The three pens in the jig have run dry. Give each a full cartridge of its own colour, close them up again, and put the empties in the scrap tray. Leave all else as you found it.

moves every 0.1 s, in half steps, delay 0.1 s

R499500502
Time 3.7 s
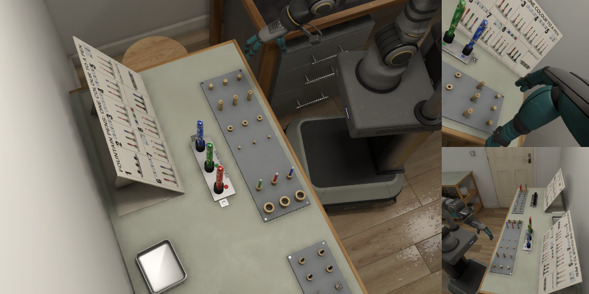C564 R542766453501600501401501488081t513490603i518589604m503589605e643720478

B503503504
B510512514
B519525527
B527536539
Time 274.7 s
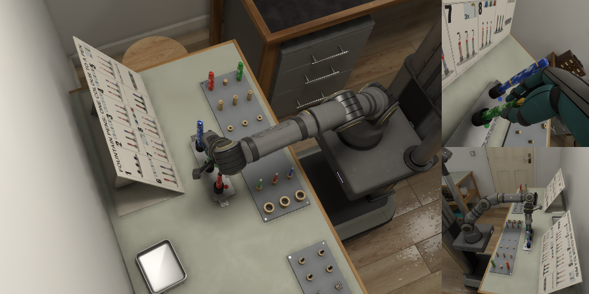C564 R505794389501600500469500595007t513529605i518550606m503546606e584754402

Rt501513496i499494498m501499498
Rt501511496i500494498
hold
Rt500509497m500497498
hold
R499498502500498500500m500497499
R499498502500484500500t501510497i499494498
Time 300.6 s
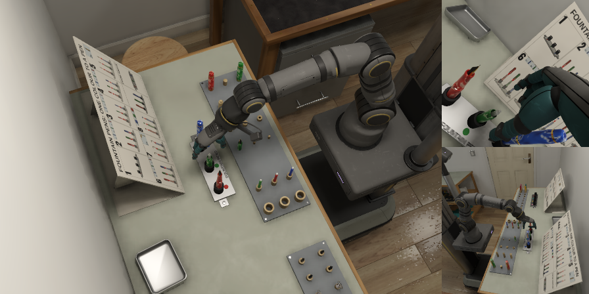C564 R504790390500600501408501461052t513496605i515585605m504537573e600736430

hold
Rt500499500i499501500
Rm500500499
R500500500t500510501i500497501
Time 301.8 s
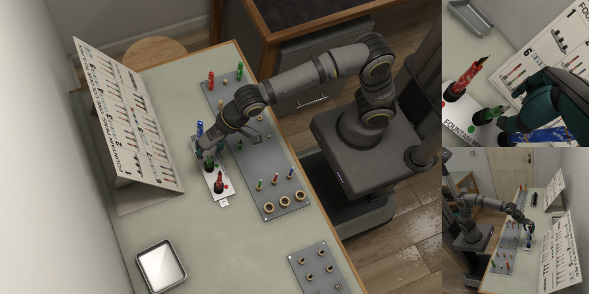C564 R505795390500600501408501461019t513518605i513563606m505537563e600736430

R500516500t500498500i500499500
R500512500t500499500i500499500
Rt500504499i500494499
Rt500503500i500497500m500500501
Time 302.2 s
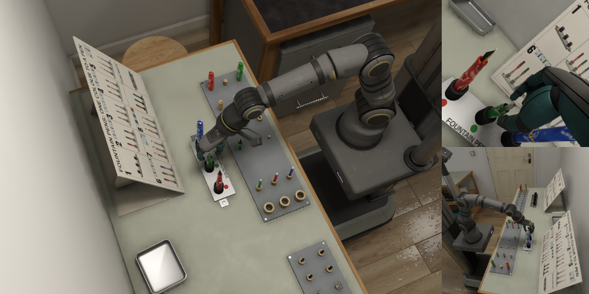C564 R505798390500600501408501461017t513518605i513559606m505537562e600736430

Rt500503499i500497499m500500501
Rt500499500i500501500
Rt500501500i500499500
Rt500505499i500495499m500500498
Rt500506499i500493499m500500497
Rt500499500i500502500m500500501
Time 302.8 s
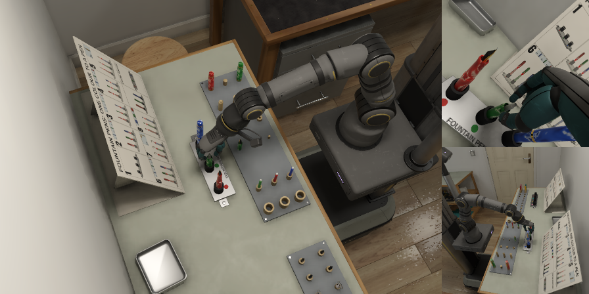C564 R505798390500600501408501461009t513523604i513554605m505537561e600736430

Rt500500501i500500501m500500502
R498498501t500501501i500498501
R496496501t500503501
Rt500504500i500495500
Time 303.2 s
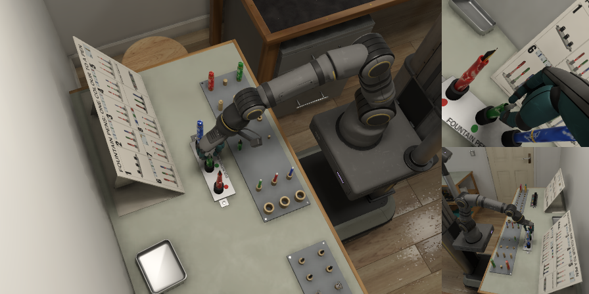C564 R505798390500600501408501461007t513525604i513552606m505536563e600736430

Rt500505500i501495500
Rt500505500i501494500
Rt500504500i501494500
hold
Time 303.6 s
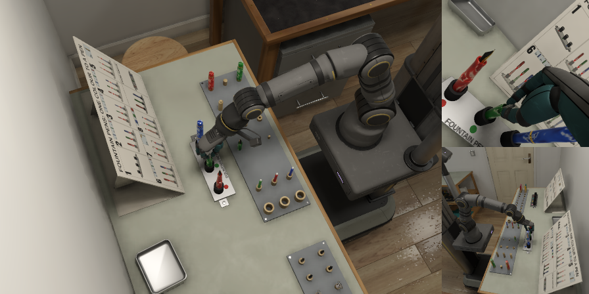C564 R505798390500600501408501461000t513529605i514547606m505536563e599736430

Rt500504499i500495498m500500499
Rt501507498i501493497m500500497
Rt501507497
Rt500509497i501492497m500500497
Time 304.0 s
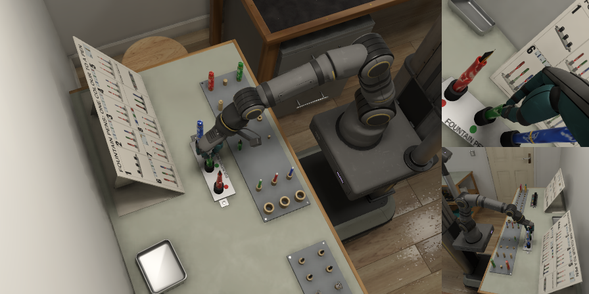C564 R505798390500600501408501461000t513530605i514545606m505537561e599736430

Rm500500497
hold
hold
R498496499t501508498m500500497
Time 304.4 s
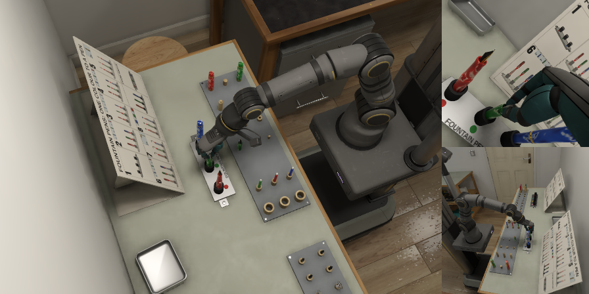C564 R505798390500600501408501461000t512530604i514546606m505537558e599736430

R498494499
R500488500
R500484500
R499478502
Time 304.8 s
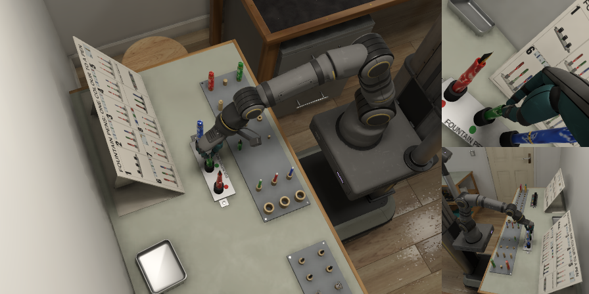C564 R505797390500600501408501461000t512530604i514546606m505537555e599736430

R499474502
R499468502
R500462500
R500458500
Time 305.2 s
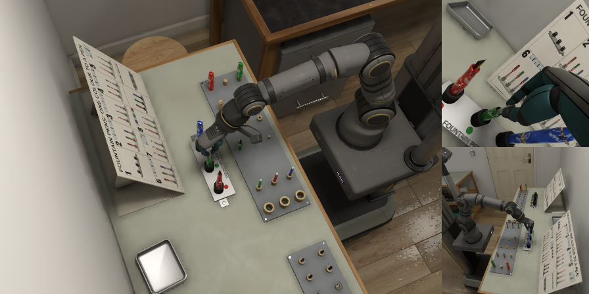C564 R505793390500600501408501461000t512530605i514546606m505537555e600736430

R498454499
R499456502
R499460502
R499464502
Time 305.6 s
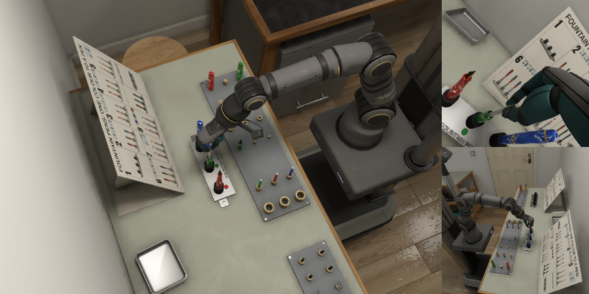C564 R505786390500600501408501461000t512530605i514546606m505537555e601736430

R499472502
R498480501
hold
hold
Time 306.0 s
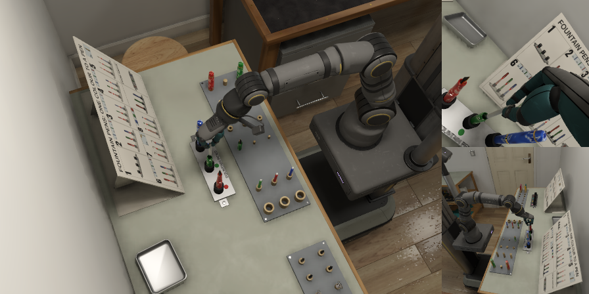C564 R505781390500600501408501461000t512530605i514546606m505537555e601736430

hold
hold
R490494491
R481488480
R467480463
